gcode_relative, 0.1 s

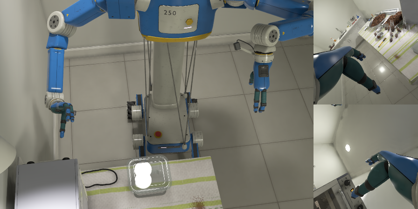R 496 -452 306, 100 8 -1, -3 42 91, 96, tips 15 -12 123, 21 105 125, 4 107 125. L 517 229 487, 0 0 -100, -100 0 0, 96, tips 15 12 123, 21 -106 124, 4 -106 125. Base. Camera 1388 -198 1726, -57 6 -82, 7 100 2

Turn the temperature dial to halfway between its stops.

T1 G91 G1 X-1.6 Y-0.2 Z-0.2
